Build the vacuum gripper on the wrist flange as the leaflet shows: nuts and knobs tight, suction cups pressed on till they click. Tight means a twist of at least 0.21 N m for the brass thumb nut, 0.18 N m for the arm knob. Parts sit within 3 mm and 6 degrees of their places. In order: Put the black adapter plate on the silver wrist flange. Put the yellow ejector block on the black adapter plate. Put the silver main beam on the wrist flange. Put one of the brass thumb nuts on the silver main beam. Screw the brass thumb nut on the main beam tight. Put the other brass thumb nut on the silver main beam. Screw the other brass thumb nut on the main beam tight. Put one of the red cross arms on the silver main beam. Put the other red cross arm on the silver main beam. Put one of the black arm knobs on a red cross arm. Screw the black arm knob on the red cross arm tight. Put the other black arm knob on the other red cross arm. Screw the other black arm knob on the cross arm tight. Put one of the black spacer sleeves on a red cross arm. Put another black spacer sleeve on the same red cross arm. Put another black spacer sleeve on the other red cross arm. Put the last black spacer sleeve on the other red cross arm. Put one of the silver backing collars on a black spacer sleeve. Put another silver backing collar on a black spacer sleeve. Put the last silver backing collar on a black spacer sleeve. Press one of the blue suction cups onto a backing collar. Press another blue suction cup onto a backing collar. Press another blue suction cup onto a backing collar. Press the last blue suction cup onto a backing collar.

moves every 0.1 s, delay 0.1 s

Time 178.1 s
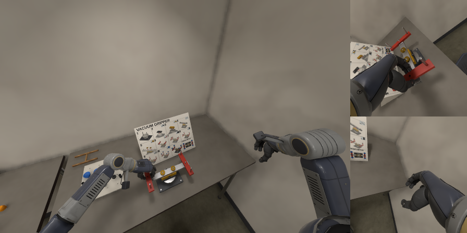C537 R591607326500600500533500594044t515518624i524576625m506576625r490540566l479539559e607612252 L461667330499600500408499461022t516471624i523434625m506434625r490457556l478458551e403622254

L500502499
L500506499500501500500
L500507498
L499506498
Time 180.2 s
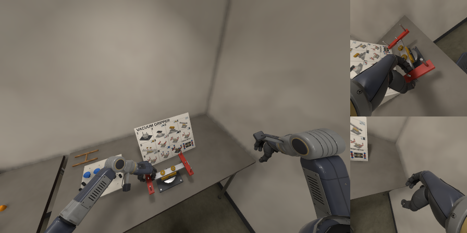C537 R591607327500600500533500594044t515518624i524576625m506576625r490540566l478539559e607612253 L461671330499600500408499460037t515479624i523426625m506427625r490457557l478459552e404623253

Li500499500m500497500r500500504l500501503
Lm500500501r500499503l500500503
L500495499m500501500r500500502l500500502
L500488499
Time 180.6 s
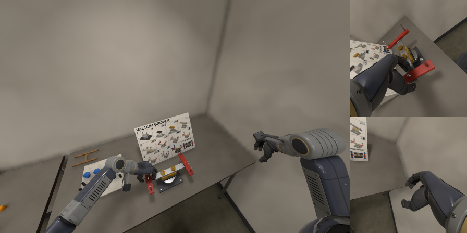C537 R591607326500600500533500594044t515518624i524576625m506576625r490540566l478539559e607612253 L461671330499600500408499460045t515483624i523423625m506423625r490458563l478460557e404623253

L499480498500498500500r500501501l500500501
L497474498500494500500r500501501l501500501e493495500
L493473500500489500500r500501501e493496497
L487475501500485500500r500501501
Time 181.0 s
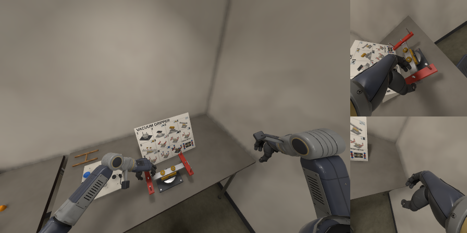C537 R591607326500600500533500594044t515518624i524576625m506576625r490540566l478539559e607612252 L460662330499600500411499454044t515483624i523423625m506423625r490459565l479461559e402622253

L482481503500483500500r500500501
L476488505500482500500
L473495506500482500500
L473500505500482500500
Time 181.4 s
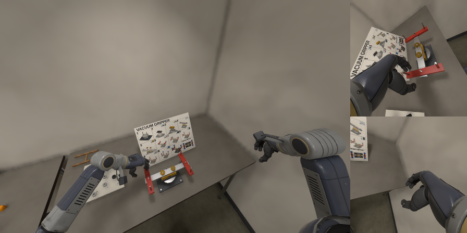C537 R591607327500600500533500594044t515518624i524576625m506576625r490540566l478539559e607612253 L451655332499600500426499433044t515483624i523423625m506423625r490460566l479461559e401622249

L473503505500482500500
L473505506500482500500
L473505505500482500500e505503490
L473505504501482500500e505503490
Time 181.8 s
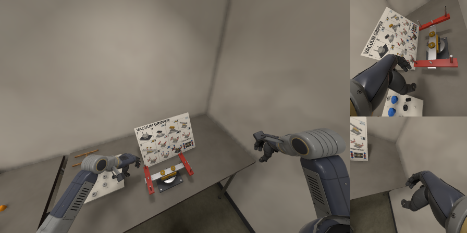C537 R591607327500600500533500594044t515518624i524576625m506576625r490540566l478539559e607612253 L440657335500600499448499415044t515483624i523423625m506423625r490460566l479461559e404625243

L473505504501482501500
L473505504500482501500
L473505504500482500500
L473506505500482500500
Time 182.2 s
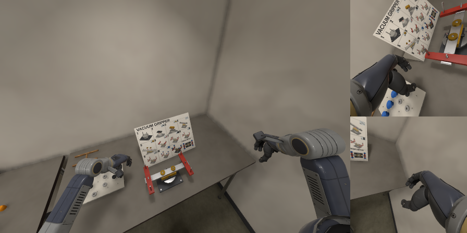C537 R591607327500600500533500594044t515518624i524576625m506576625r490540566l478539559e607612253 L428659337499600499473499404044t515483624i523423625m506423625r490460566l479461559e407626239

L473506505500482500500
L474507504500482500500
L474508503501482501500
L474511503501482501500
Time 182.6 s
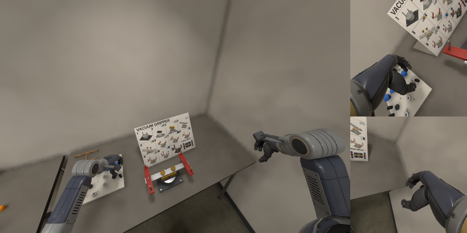C537 R591607327500600500533500594044t515518624i524576625m506576625r490540566l478539559e607612253 L416662340500600499500499400044t515483624i523423625m506423625r490460566l479461559e410628238

L475513503500482500500
L478516504500482500500
L480518503500482501500e505502504
L483520503500482501500
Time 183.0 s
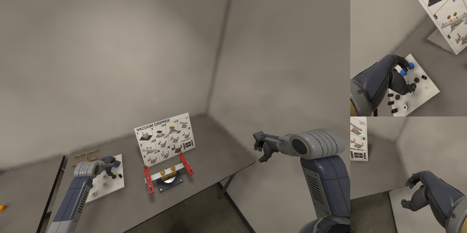C537 R591607327500600500533500594044t515518624i524576625m506576625r490540566l478539559e607612253 L406669342500600499528499404044t515483624i523423625m506423625r490460566l479461559e414630239

L486522502501483500500
L490524501501483500500
L493522501500485501500
L496519501500487501500
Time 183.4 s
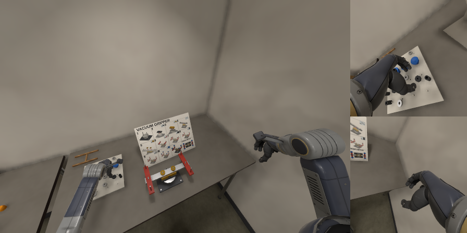C537 R591608327500600500533500594044t515518624i524576625m506576625r490540566l478539559e607612253 L400679343500600499552499415044t515483624i523423625m506423625r490460566l479461559e418632241

L498515500500490500500
L500512500500495500500
L500507499500498501500
L500503499
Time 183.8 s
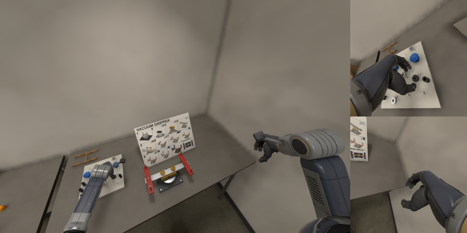C537 R591608326500600500533500594044t515518624i524576625m506576625r490540566l478539559e607612252 L400685344500600499562499421044t515483624i523423625m506423625r490460566l479461559e419632244

hold
hold
hold
L499506498t500497500i500501500m500501500
L499512498t501483497i500507499m500508498r500500498l500500499
